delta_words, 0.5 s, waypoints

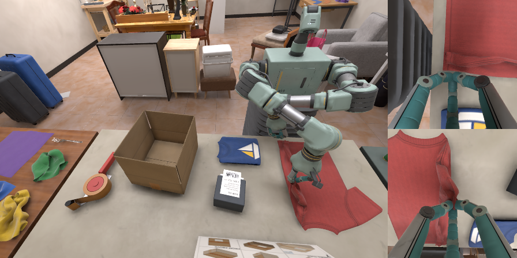R 356 647 339, 0 100 -3, -82 1 57, 2, tips 0 -7 148, 9 7 148, -7 5 148. L 397 687 600, 39 92 -4, 38 -21 -90, 0, tips 0 9 145, 6 -3 144, -7 -3 145. Base. Camera 1561, -5 71 70, 100 7 0

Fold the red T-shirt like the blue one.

R right 0 open 40t500531477i466478468m536478466 L right 20 down 17 near 5 tipnear 1 tipright 4 open 43t500521501i520488503m481488503 B500501500
